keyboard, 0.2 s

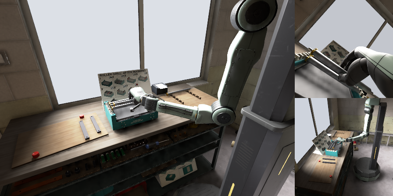R -104 477 931, -29 74 61, -32 -68 66, 16, tips 20 37 148, 30 73 149, 8 72 149, -14 51 67. Base. Camera 633, 0 44 90, 100 1 0

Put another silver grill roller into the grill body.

> a5 f12 s6 x15
